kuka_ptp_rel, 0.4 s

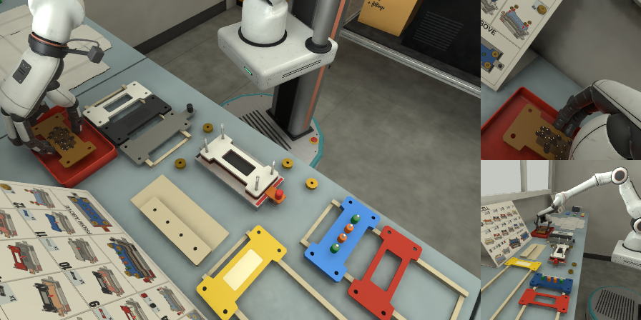R joints -12 28 92 1 26 -18, 752 175 38, 2 -1 -100, 96 29 1, 49, tips 21 31 176, 33 101 178, 9 101 178, -15 60 80, -31 59 73. Torso joints 428. Base. Camera 632 753 561, -32 -48 -82, -85 53 2

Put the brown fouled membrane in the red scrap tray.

PTP_REL {A1 0.03, A2 0.60, A3 0.45, A4 0.67, A5 -1.21, A6 -0.09}
GRIP(34.3)
SET_thumb({thumb_x 0.0, thumb_y -1.9, thumb_z -0.3})
SET_index({index_x 0.3, index_y 1.0, index_z 0.1})
